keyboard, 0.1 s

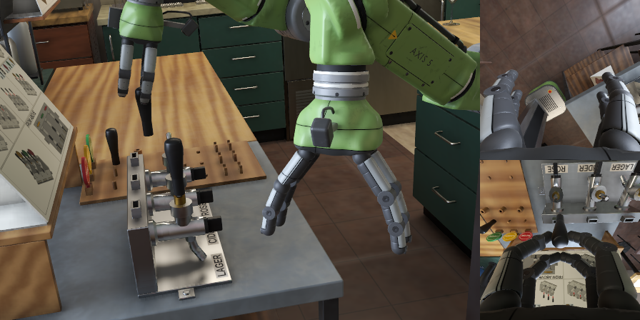R -199 256 953, -25 97 -4, 18 0 -98, 19, tips 19 -17 145, 18 18 145, -18 5 141, -18 -5 141. L 84 333 588, -8 98 -18, -92 0 39, 126, tips 18 74 147, 18 -74 147, -18 -74 147, -18 74 147. Base. Camera 501, -3 38 92, 100 7 0

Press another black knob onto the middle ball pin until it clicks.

R> d11 r9 s18 x15
